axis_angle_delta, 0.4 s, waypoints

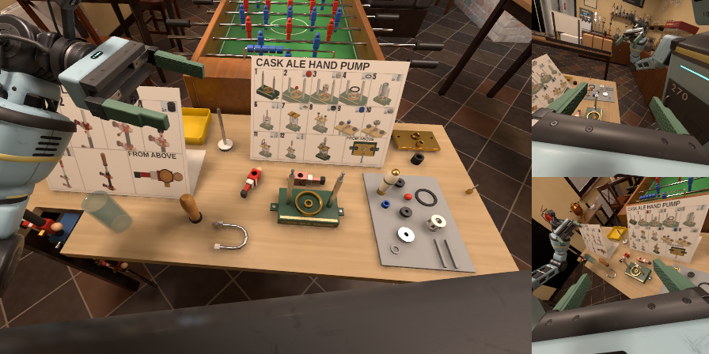R 325 -335 423, 62 61 -48, 54 -79 -30, 110. L 469 83 387, -31 -94 -15, -95 31 2, 110. Base. Camera 175 -7 580, 58 -6 -81, -10 -100 0

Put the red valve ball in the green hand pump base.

right position: 5.2 -3.7 -11.0; rotation: -0.94 0.27 0.21 10.5; gripper: 8.1
left position: 0.0 0.0 0.1
base: 0.0 0.0 0.0
